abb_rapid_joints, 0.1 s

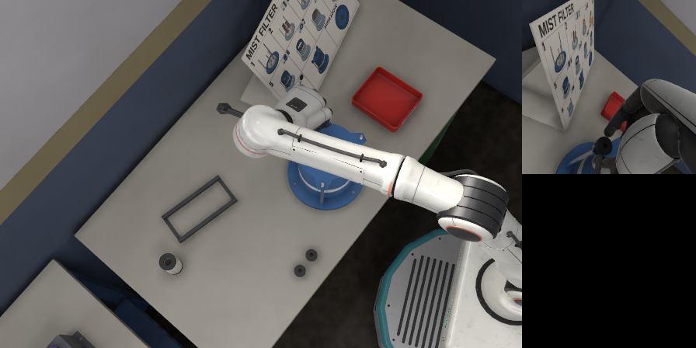R joints 7 32 66 -74 114 66, 655 -205 1057, -3 0 -100, -34 -94 1, 19, tips 21 38 176, 22 95 178, 9 62 105, -14 57 94, -30 55 85. Torso joints 461. Camera 474 298 2308, 18 -27 -95, -95 -29 -9
MoveAbsJ [6.5,31.7,65.7,-74.1,114.4,66.3], vmax, fine, tool0;
g_MoveTo 18.7;
Set_thumb [21.2,38.2,176.5];
Set_index [21.9,94.8,178.1];
Set_middle [9.0,61.6,104.9];
Set_ring [-13.8,56.7,93.8];
Set_little [-30.4,55.3,84.6];
Set_torso [460.7];

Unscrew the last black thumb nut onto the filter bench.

g_MoveTo 12.1;
Set_thumb [21.2,43.2,176.5];
Set_index [21.9,89.8,178.1];
Set_middle [8.8,62.1,104.5];
Set_ring [-13.8,56.6,93.8];
Set_little [-30.3,55.3,84.7];
